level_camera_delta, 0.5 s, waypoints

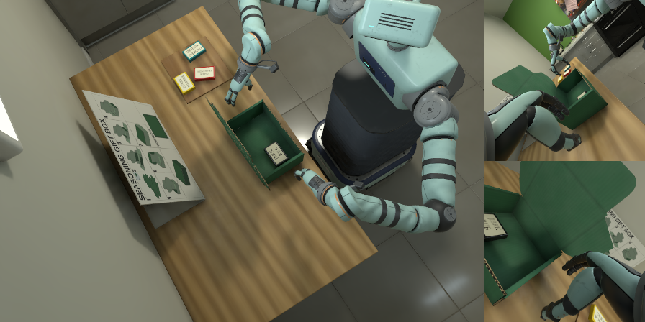R -106 1196 651, 0 100 0, -72 0 -69, 67, tips 13 -1 105, 18 79 105, 3 79 105. L 96 1175 338, -15 98 15, 68 21 -70, 36, tips 13 -15 104, 18 -63 105, 3 -64 105. Base. Camera 2190, -8 94 33, 100 9 0

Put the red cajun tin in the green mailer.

R402502603500433499501t500500500i500500500m500500500 L500500500500500500501t500500499i500500500m500500500 B500500500
